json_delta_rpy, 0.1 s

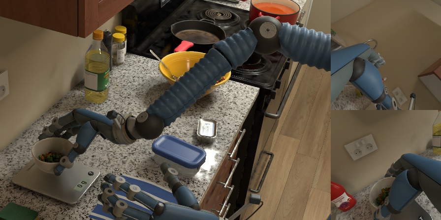R 965 109 99, 56 55 -62, 73 -68 4, 118, tips 26 -1 199, 36 145 200, 7 141 200, -22 140 194. L 629 252 241, 87 -48 15, -44 -87 -22, 154, tips 26 17 196, 37 -167 199, 7 -168 200, -22 -169 194. Camera 253 1221 1121, 27 -79 -55, -92 -37 9

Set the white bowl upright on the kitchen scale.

{"right": {"position": {"x": -0.3, "y": 0.2, "z": -4.3}, "grip": 0.67}}
